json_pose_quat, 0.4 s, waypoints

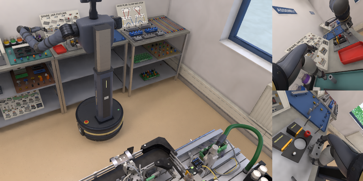R 424 20 48, -1 0 -100, -1 -100 0, 58, tips 15 10 124, 23 83 125, 6 83 125, -10 41 65, -21 40 58. L 581 328 143, 15 -48 -86, -25 83 -50, 96, tips 15 12 123, 21 -106 124, 4 -106 125, -13 -107 122, -28 -104 102. Base. Camera -1597 701 1247, 61 -45 -65, -53 -84 8
{"right": {"position": [0.424, 0.020, 0.048], "rotation": [0.002, -1.000, 0.005, 0.005], "gripper": 0.058, "thumb": [0.015, 0.010, 0.124], "index": [0.023, 0.083, 0.125], "middle": [0.006, 0.083, 0.125], "ring": [-0.010, 0.041, 0.065], "little": [-0.021, 0.040, 0.058]}, "left": {"position": [0.581, 0.328, 0.143], "rotation": [0.039, -0.143, 0.955, -0.258], "gripper": 0.096, "thumb": [0.015, 0.012, 0.123], "index": [0.021, -0.106, 0.124], "middle": [0.004, -0.106, 0.125], "ring": [-0.013, -0.107, 0.122], "little": [-0.028, -0.104, 0.102]}, "base": [0.000, 0.000, 0.000]}

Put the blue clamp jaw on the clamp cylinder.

{"right": {"position": [0.423, 0.019, 0.083], "rotation": [0.001, -1.000, 0.008, -0.002], "gripper": 0.057, "thumb": [0.015, 0.011, 0.124], "index": [0.024, 0.084, 0.125], "middle": [0.006, 0.084, 0.125], "ring": [-0.010, 0.041, 0.066], "little": [-0.021, 0.039, 0.059]}, "left": {"position": [0.581, 0.328, 0.142]}}
